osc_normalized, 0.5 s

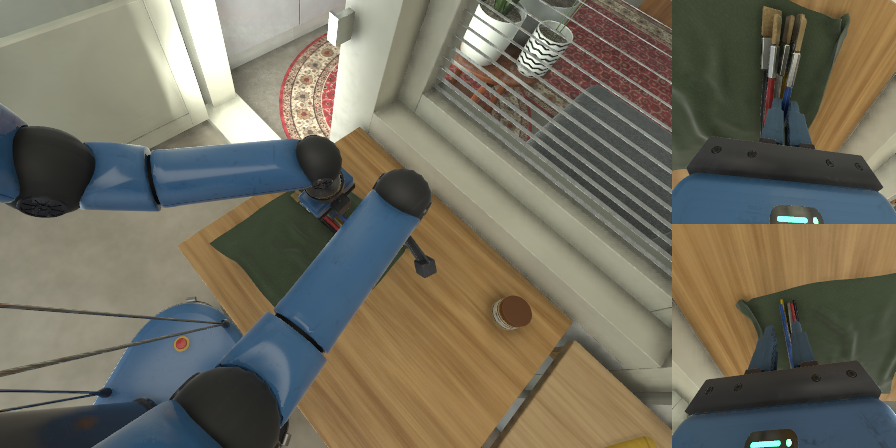R 562 -104 81, 13 2 -99, -99 -7 -13, 23. L 555 24 52, 27 1 -96, 96 7 27, 10. Base. Camera 293 -200 679, 35 27 -90, 76 -65 9

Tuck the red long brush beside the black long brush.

[0.000, 0.000, 0.000, 0.000, 0.000, 0.000, 0.51, -0.005, 0.007, -0.060, -0.002, -0.032, -0.013, 1.00, 0.000, 0.000, 0.000]
